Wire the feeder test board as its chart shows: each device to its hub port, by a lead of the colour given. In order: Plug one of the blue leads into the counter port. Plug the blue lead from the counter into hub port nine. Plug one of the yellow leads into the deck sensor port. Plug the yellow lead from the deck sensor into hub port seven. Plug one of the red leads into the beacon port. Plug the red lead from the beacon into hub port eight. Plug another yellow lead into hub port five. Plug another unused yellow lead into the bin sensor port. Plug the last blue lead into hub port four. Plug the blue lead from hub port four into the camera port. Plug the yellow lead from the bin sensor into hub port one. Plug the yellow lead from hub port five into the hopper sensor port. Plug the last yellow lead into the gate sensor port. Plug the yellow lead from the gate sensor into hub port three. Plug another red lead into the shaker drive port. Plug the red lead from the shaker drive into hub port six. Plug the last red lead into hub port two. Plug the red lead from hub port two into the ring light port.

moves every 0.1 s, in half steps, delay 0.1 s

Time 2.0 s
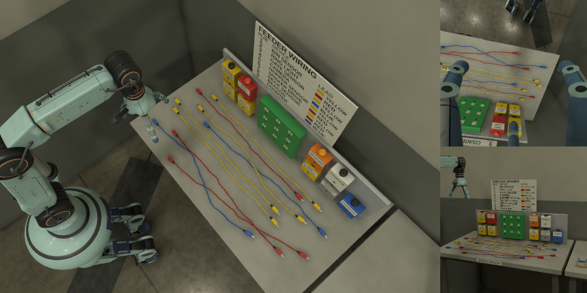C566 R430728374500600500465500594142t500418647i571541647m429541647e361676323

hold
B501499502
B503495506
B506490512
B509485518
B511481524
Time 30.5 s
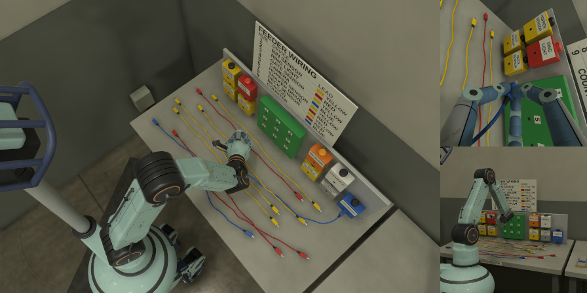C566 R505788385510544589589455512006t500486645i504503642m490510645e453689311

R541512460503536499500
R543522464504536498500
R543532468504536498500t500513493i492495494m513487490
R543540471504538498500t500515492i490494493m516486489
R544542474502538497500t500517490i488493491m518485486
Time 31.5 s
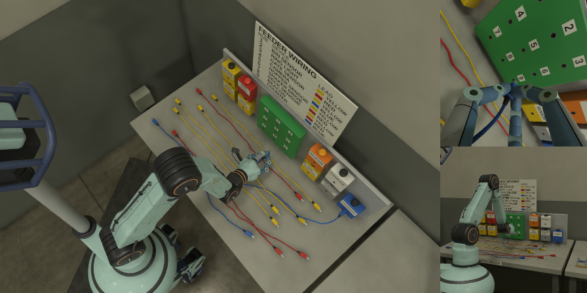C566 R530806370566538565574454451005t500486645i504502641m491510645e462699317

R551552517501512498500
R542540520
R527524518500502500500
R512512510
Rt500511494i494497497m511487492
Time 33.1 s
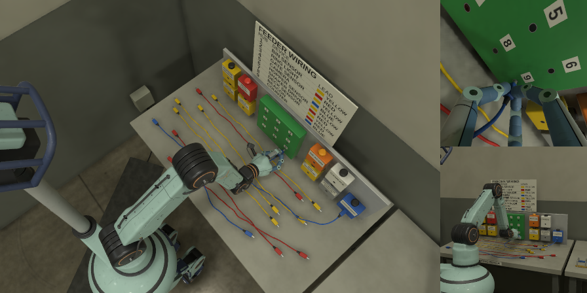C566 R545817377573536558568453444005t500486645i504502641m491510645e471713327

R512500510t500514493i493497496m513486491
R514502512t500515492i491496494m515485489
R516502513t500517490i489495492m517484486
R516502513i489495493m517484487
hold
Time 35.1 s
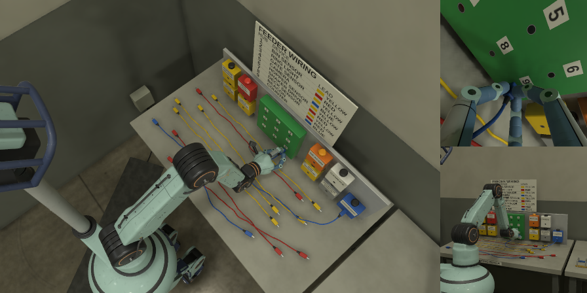C566 R546817378573535559568453444010t500483646i505503641m489511645e471714327

hold
Ri505503502m498500500
R498498499t500498501i508504504m497499501
R490494493i508504504m497499501
R478486486500498500500i506503503m497499501
R461478483500492500500t500499500i504502502
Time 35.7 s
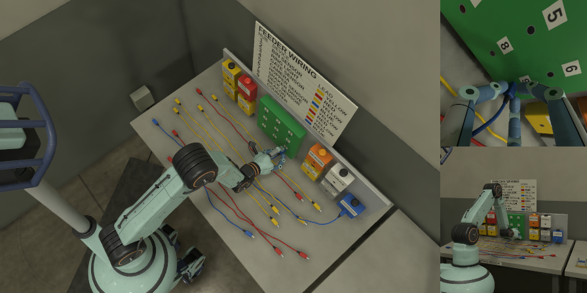C566 R545816378573536559568453444019t500481646i513508645m485511646e471713327

R446470488499486502500t500496500i506503501m495502501
R439474498499476502500t500496500
R437480509498468503500
R435484522498466503500
R433486532496464502500
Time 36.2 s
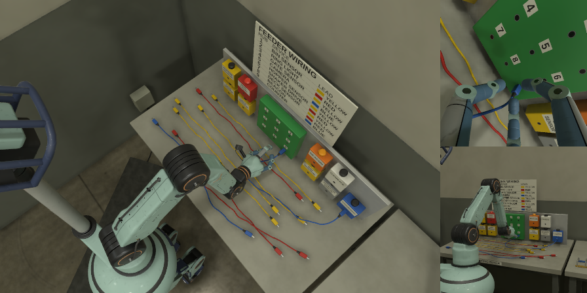C566 R531810377562537569577454456031t500477646i520511647m480512647e466705322

R435490543496462502500
R442496548496462502500
R445496555496462502500
R446496560495462504500
R448496564496464502500
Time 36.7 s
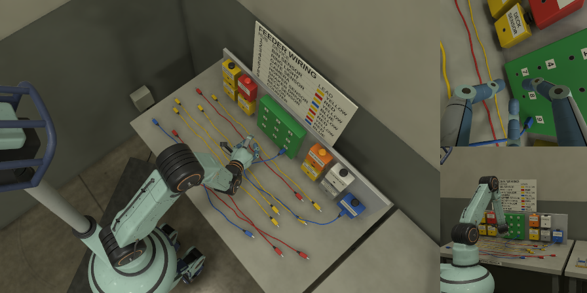C566 R513808388536541584588454485032t500476646i521512647m479512647e463701321

R450500565496464502500
R454500566494462501500
R458498568494462501500
R460498567496464499500
R464500569497464501500
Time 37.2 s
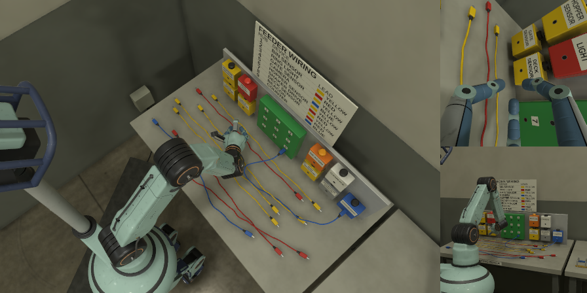C566 R500807406506545589588455517032t500476646i521512647m479512647e461703326

R468502570497464501500
R473506571496464499500
R474508569496464499500
R473510566496466499500
R475518563498476499500
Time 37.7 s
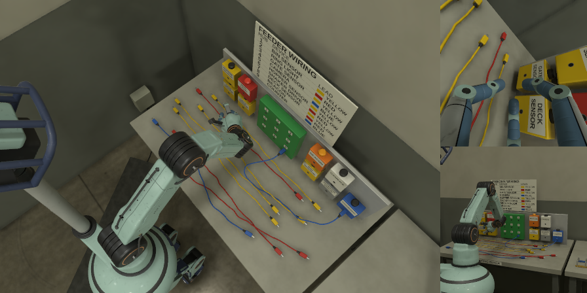C566 R490808425476549584577456547032t500476646i521512647m479512647e463712335

R475524560498486499500
R480524544
R487520527
R494512513
hold
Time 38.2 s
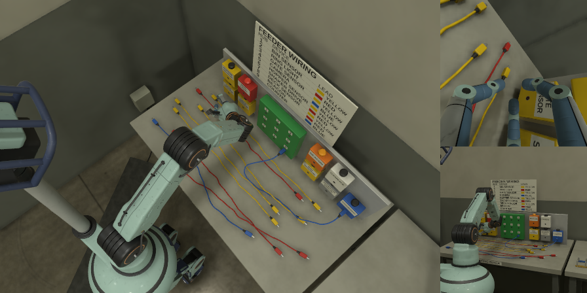C566 R484814438466551579570457557032t500476646i521512647m479512647e463721343

hold
hold
hold
R496504514
R487508530
R480516549
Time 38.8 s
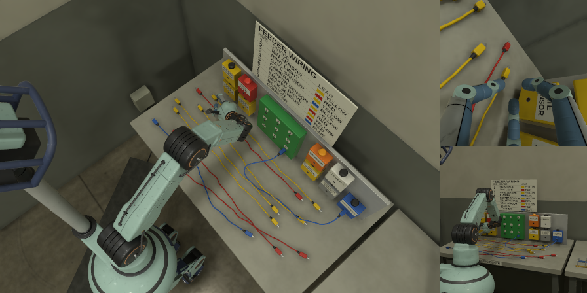C566 R483815440467550580570457557032t500476646i521512647m479512647e463722344

R475522560
R477538557
R480550544
R491550525
R495540511t500504500i497498500m503498500
